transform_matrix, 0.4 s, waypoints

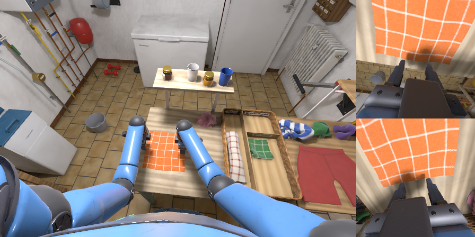R 505 18 66, 0 0 -100, 100 0 0, 56. L 505 248 67, 0 0 -100, -100 0 0, 56. Base. Head 6 54. Camera 103 7 917, 58 6 -81, 10 -99 0
right matrix: -0.002 1.000 0.001 0.505 1.000 0.002 -0.004 0.018 -0.004 0.001 -1.000 0.066; gripper: 0.056
left matrix: 0.003 -1.000 -0.002 0.505 -1.000 -0.003 -0.002 0.248 0.002 0.002 -1.000 0.067; gripper: 0.056
base: 0.000 0.000 0.000
head: 0.100 0.946

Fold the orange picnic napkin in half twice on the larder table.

right matrix: -0.002 1.000 0.001 0.507 1.000 0.002 -0.004 0.016 -0.004 0.001 -1.000 0.014
left matrix: 0.003 -1.000 -0.002 0.512 -1.000 -0.003 -0.002 0.247 0.002 0.002 -1.000 0.013
